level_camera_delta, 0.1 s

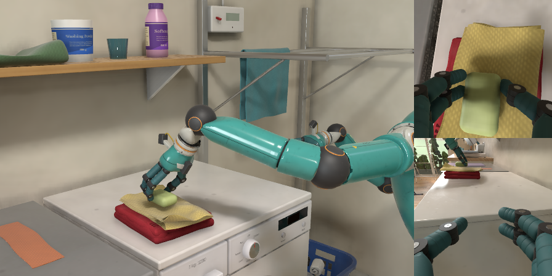R 288 396 1469, -82 17 -54, -56 -8 82, 39, tips 0 -28 145, 12 28 146, -12 28 147. L -124 384 1054, -47 84 28, 70 15 70, 40, tips 0 28 145, 12 -29 146, -12 -29 146. Camera 1317, 0 23 97, 100 0 0

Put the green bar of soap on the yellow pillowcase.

R500500500500500500499t500500500i500499500m500499500 L500510499500500500485t500489497i500509498m500508498
